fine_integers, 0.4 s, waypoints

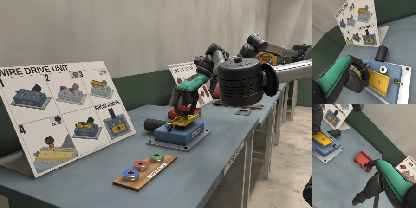R 492 -64 138, 0 0 -100, 98 22 0, 96, tips 15 -12 123, 24 105 124, 6 106 125, -10 40 67, -21 39 60. L 523 213 99, 1 0 -100, -54 -84 0, 24, tips 12 -27 124, 24 -66 125, 6 -66 124, -9 -41 58, -21 -41 52. Base. Camera 57 1016 319, 58 -79 -20, -80 -59 0
49183,-6427,13776,19606,24543,21,9600,1504,-1229,12299,2375,10540,12434,591,10615,12531,-962,4025,6652,-2133,3900,5980,52294,21258,9894,-30118,8867,-104,2356,1248,-2747,12366,2409,-6609,12495,573,-6596,12449,-943,-4061,5774,-2131,-4059,5220,0,0,0

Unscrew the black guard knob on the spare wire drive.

49252,-6480,13709,19647,24519,26,9600,1493,-1193,12310,2312,10564,12424,594,10617,12531,-995,3962,6641,-2078,3869,6037,52491,21335,9963,-31422,-1033,-53,899,2095,-5352,11461,2110,-5258,12089,522,-5512,12051,-1008,-4303,5582,-2104,-4082,5196,-8,-1,3
